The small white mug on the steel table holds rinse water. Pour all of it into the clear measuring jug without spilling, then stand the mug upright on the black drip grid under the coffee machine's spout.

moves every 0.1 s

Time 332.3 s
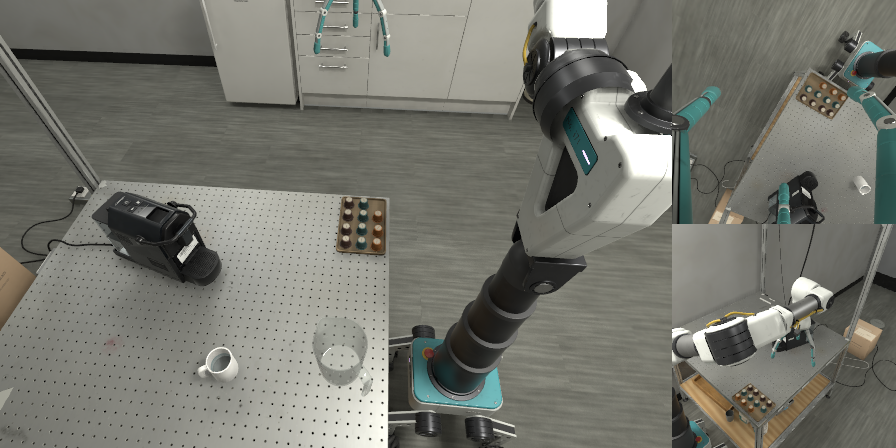C551 R512614483500600500491500400175t500404700i583548700m417548700e601537484

R501499498
B498502505
B494506516
B488512532
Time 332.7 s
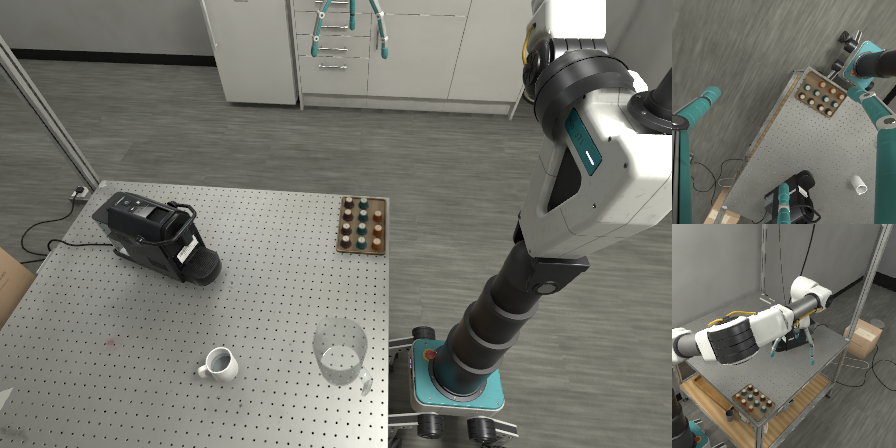C551 R510615480500600499493499400175t500404700i583548700m417548700e599537483

B482517547
B478522558
B475524566
B473525570
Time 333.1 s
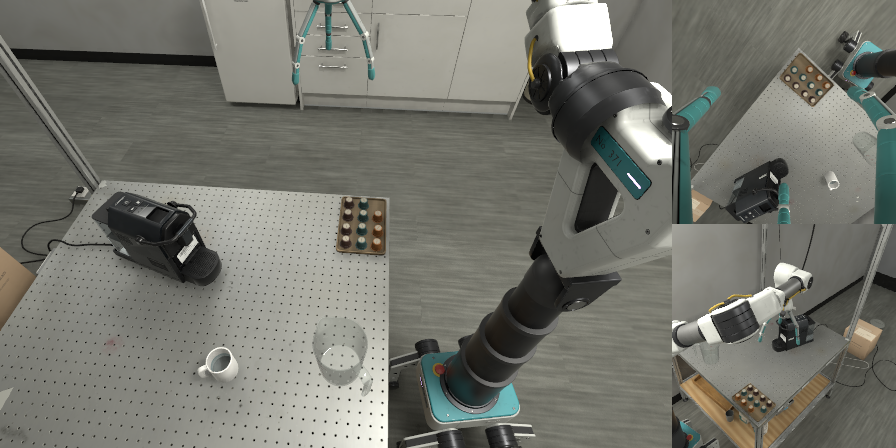C551 R497614448501600500512500401175t500404700i583548700m417548700e586536471

B473524570
B476522564
B479519555
B484514543
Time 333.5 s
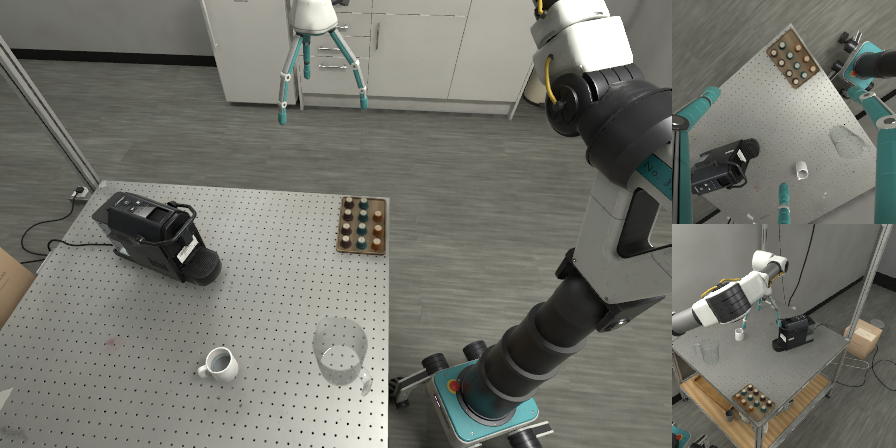C551 R492614420501600500528500404175t500404700i583548700m417548700e574537456

B490509528
B496504513
R500500503 B500503509
B503504518
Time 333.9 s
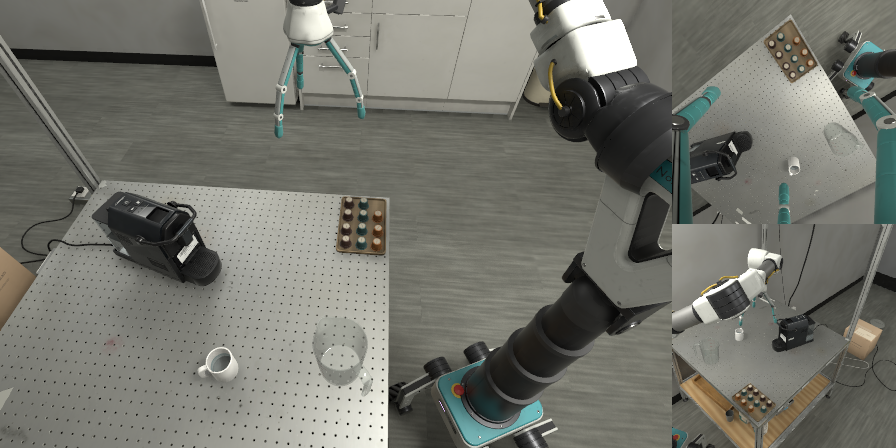C551 R489615411501600500535499406175t500404700i583548700m417548700e570537451

B505508532
B507511546
B509514557
B510516565
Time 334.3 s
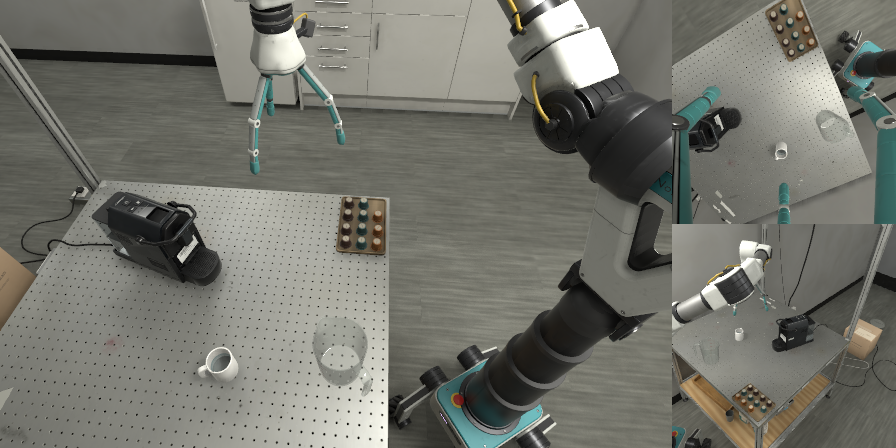C551 R478615384501600500548500412175t500404700i583548700m417548700e554536437

B510517571
B510517574
B511517575
B510516573
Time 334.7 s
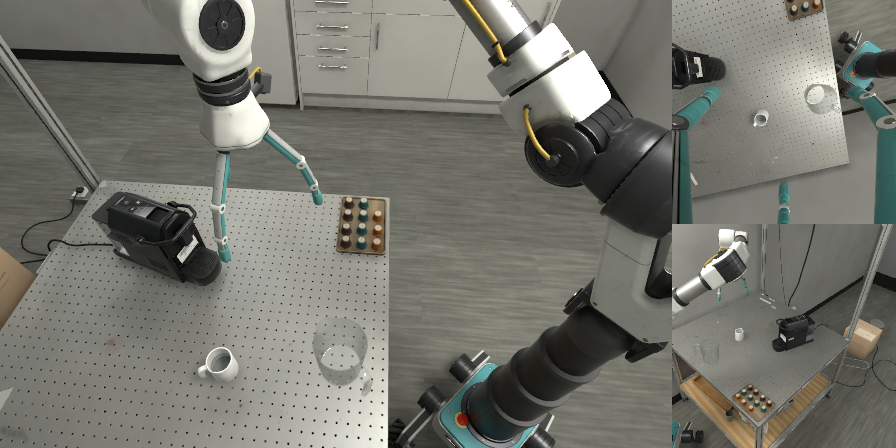C551 R470614341501600500566500425175t500404700i583548700m417548700e532536410

B509515567
B508513559
B507511549
B506508538
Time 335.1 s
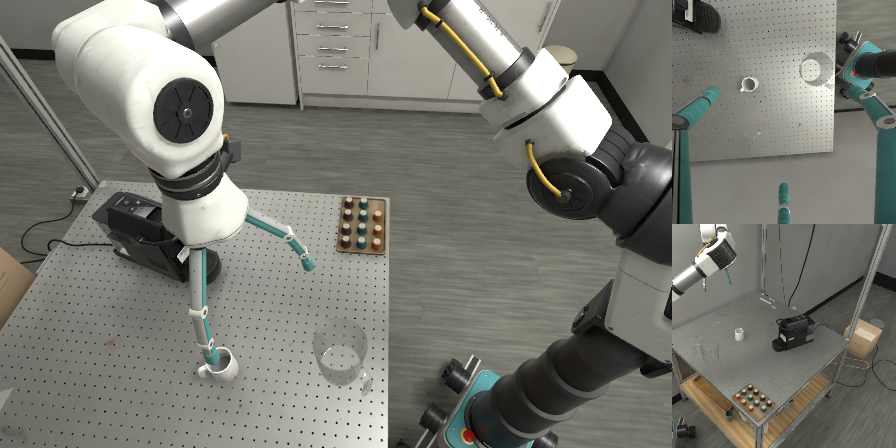C551 R469614311501600501577500436175t500404700i583548700m417548700e519537386

B504505524
B501502510
hold
hold
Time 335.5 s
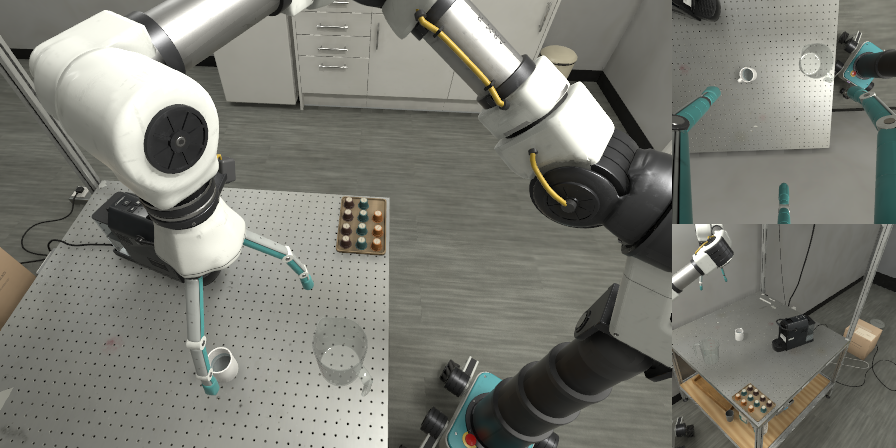C551 R470614302501600500580500439175t500404700i583548700m417548700e516537379

hold
hold
hold
hold
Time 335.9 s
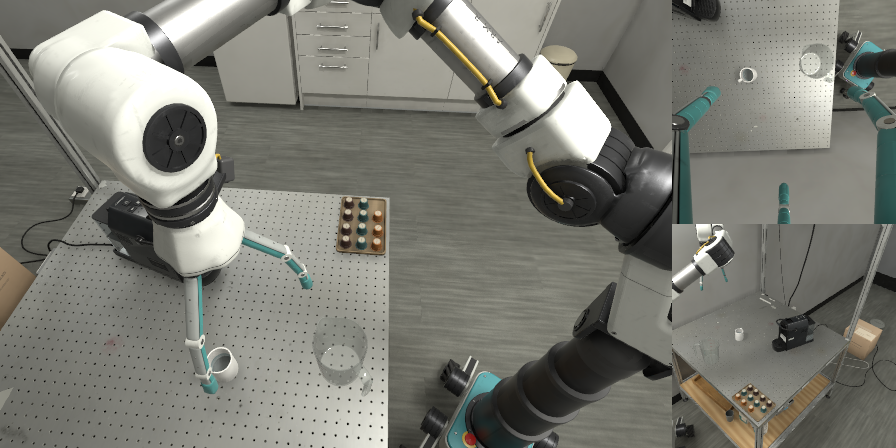C551 R470614303501600500579500439175t500404700i583548700m417548700e516537379

hold
hold
hold
R505508507498500500500t500501500i499500500m501500500
R509518515496499500500t500508503i489494504m511494504
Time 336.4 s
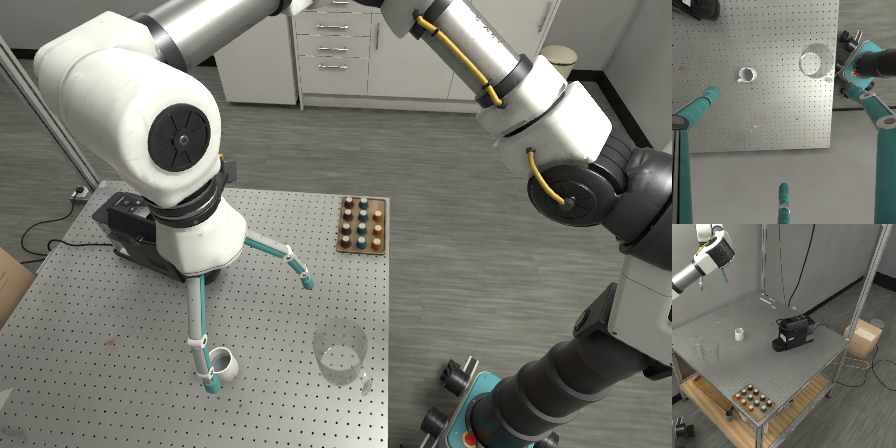C551 R470616303501600499579499439175t500405700i582548700m418548700e516537380

R513533525494498500500t500502500i498499500m502499500
R515544531492497500500t500505499i496498499m504498499
R516554532490497499500t500506498i498499498m502499498
R515561530490497498500t500508502i490494503m510494503
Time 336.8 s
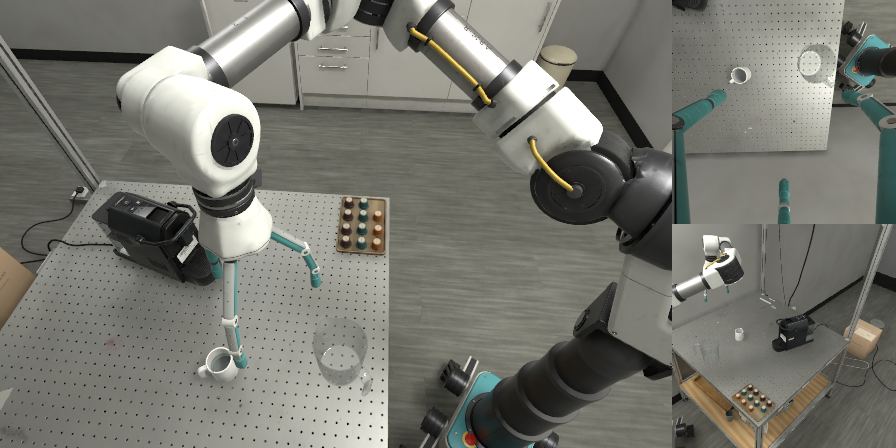C551 R474630313501599490581493442161t500414700i575544700m425544700e518550395

R511566525490497497500t500501500i500500499m500500499
R504568518491497495500t500503500i498498499m502498499
R492567508493498493500t500508499i495497498m505497498
R479565497497499492500t500510499i491495499m509495499
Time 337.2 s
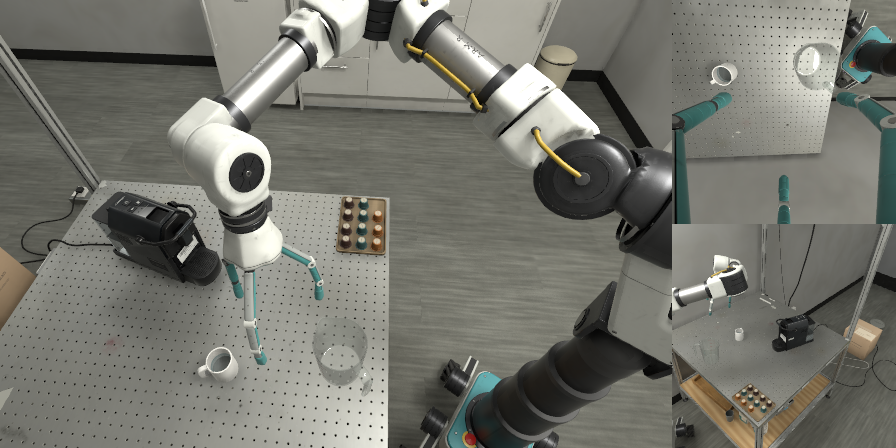C551 R474651317508598480582483445146t500421700i569540700m431540700e521559403

R464558487501499492500t500510500i491495500m509495500
R455552479506499492500i491495501m509495501
R451545477510500493500t500501500i499499500m501499500
R451541477513501494500t500505500i497498500m503498500e457611440
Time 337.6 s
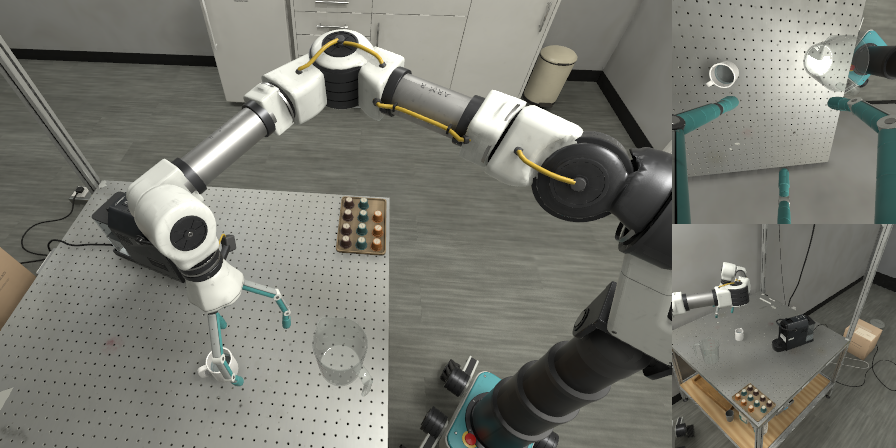C551 R460668312517598486581478446129t500427700i561535700m439535700e506583393

R451540479516502495500t500509499i498499499m502499499
R449540479520501498500t500505500i496498500m504498500
R452541479524499500500t500504500i496498500m504498500
R457543484526498503500t500505500i495497500m505497500
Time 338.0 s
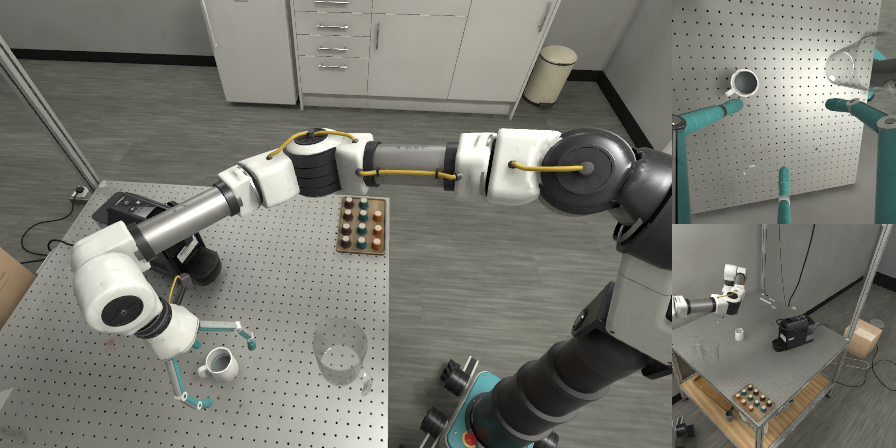C551 R444683307521598506580486442118t500435700i557533700m443533700e496611368

R466543491526497506500t500505500i492495500
R473543498526496508500t500505500i496498500m504498500
R480542503524495510500t500504500i496498500m504497500
R487540506523494511500t500502500i498499500m503498500
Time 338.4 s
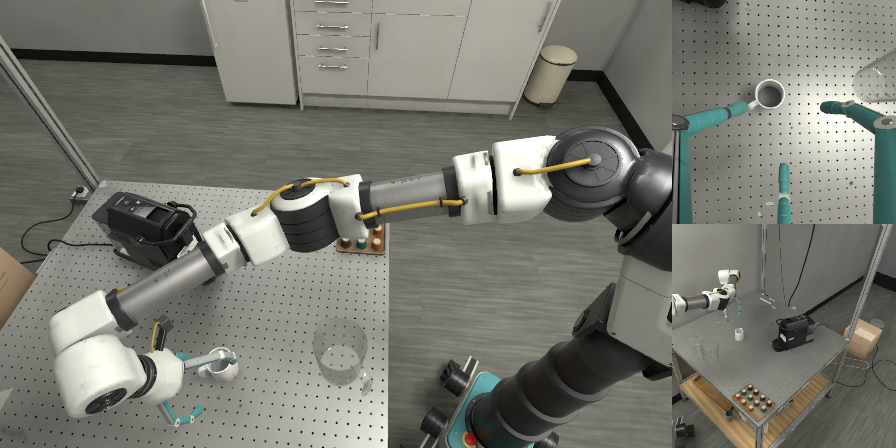C551 R435698307514593533583507444104t500442700i550529700m449529700e492617345

R492534508519494510500t500511499i485491499m514492499
R497526507514495509500t500501500i499499500m501500500
R500517505509497506500m499501500
hold
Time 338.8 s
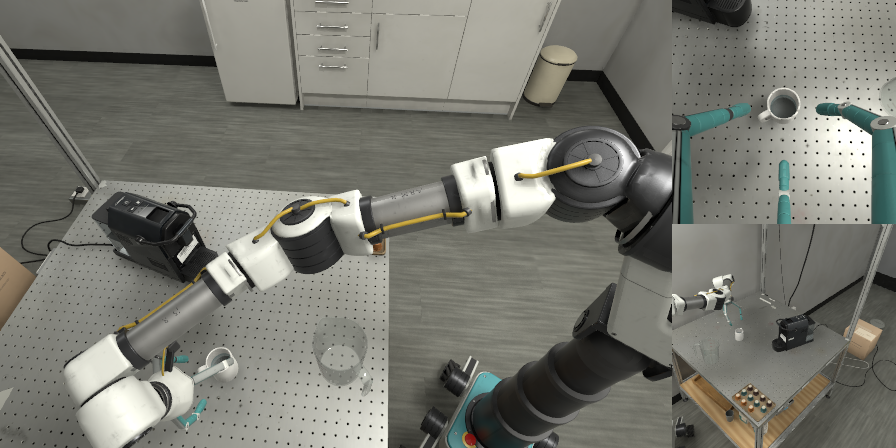C551 R433706310504588547584523451098t500444699i548527700m452528699e493620337

hold
hold
hold
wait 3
R503497501
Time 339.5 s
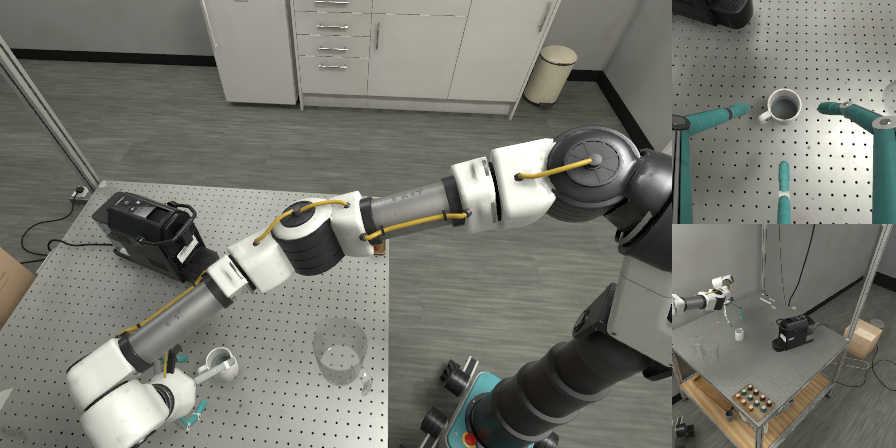C551 R432707310503588548584524451100t500443700i549528700m451528699e493621337

R504497501
hold
hold
hold
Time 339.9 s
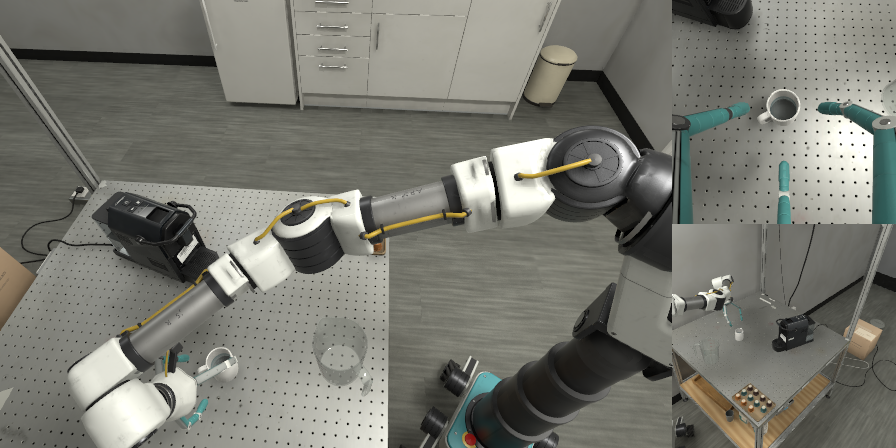C551 R433706310503588548584524451100t500443700i549528700m451528699e493621338

R502506505
R502515510
R502526516
R502533520
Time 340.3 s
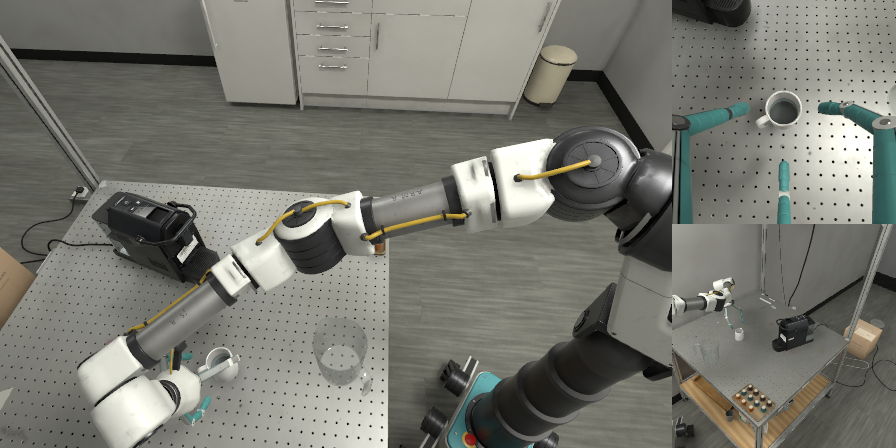C551 R433712313503587548584524451100t500443700i549528700m451528699e494622338

R503536521
R503535520500500501500t500503500i498499500m503498500
R503530517t500505500i496498500m504497500
R503523514t500505500m504497500
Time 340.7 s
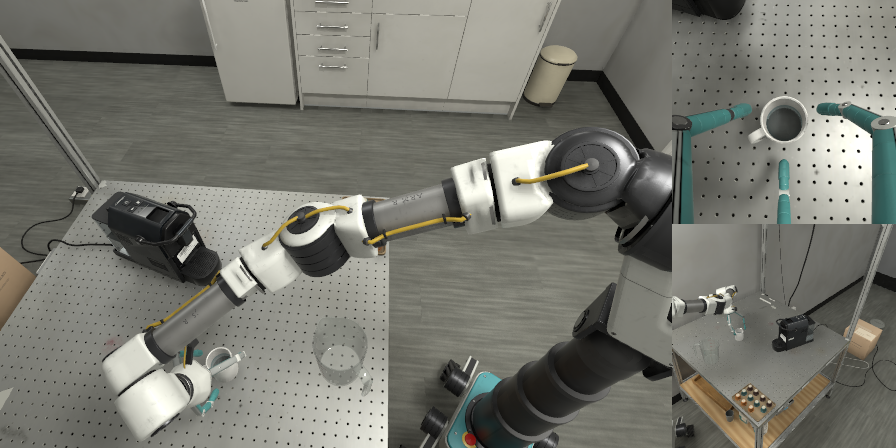C551 R433723320503587549584524451093t500447700i546527700m454526699e495626339

R503514509i496498500m504498500
Rt500510499i488493499m513493499
Rt500503500i497498500m503498500
Rt500501500m501500500
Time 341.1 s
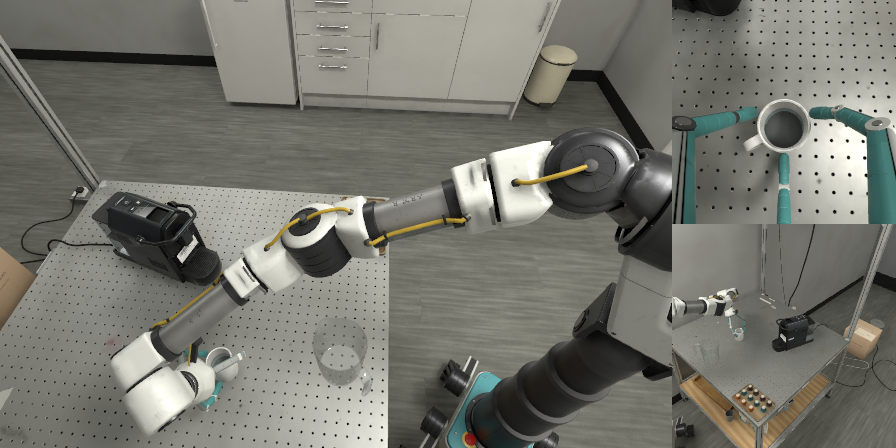C551 R433726321503587548584524451077t500454699i539522699m462522699e496628340

Rt500503501i499499501m501499501
Rt500505500i496498500m504498500
Rt500505500
Rt500505500i495497500m504498500
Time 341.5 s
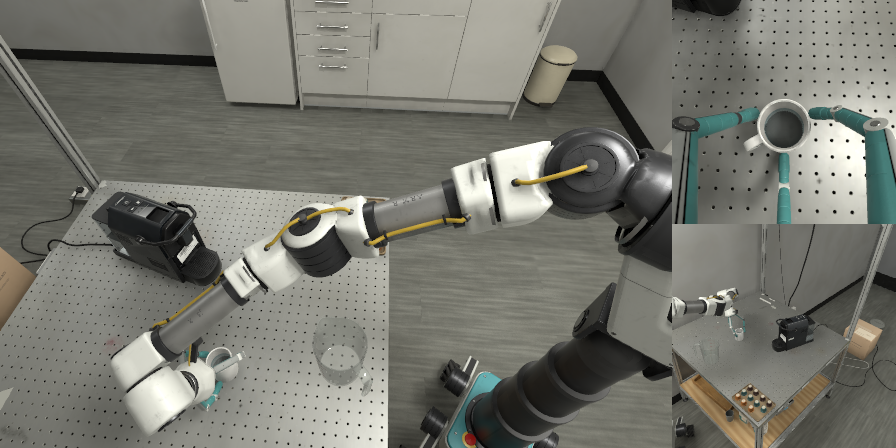C551 R433726321503587548584524451071t500458699i537521700m464521699e496628340

Rt500505500m504498500
Rt500505500i496497500m504498500
Rt500505500i495497500m504497500
Rt500505500m504497500
Rt500504499i495497499m504497499
